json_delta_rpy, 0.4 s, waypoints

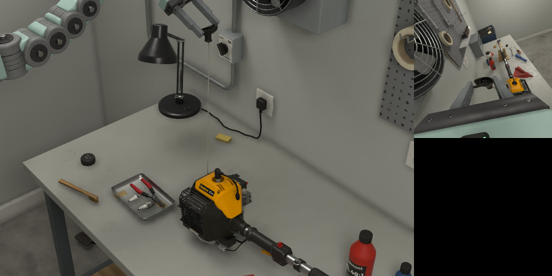R 543 633 583, 83 12 -54, 3 -98 -17, 54. Base. Camera 1712 -519 1379, -58 57 -58, 70 71 -1

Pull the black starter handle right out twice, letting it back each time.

{"arm": {"position": {"x": 27.4, "y": -27.7, "z": -122.5}, "rotation": {"roll": 0.0, "pitch": -1.2, "yaw": 0.7}, "grip": 0.40}, "base": {"forward": 0.1, "left": 0.0, "turn_left": 0.0}}
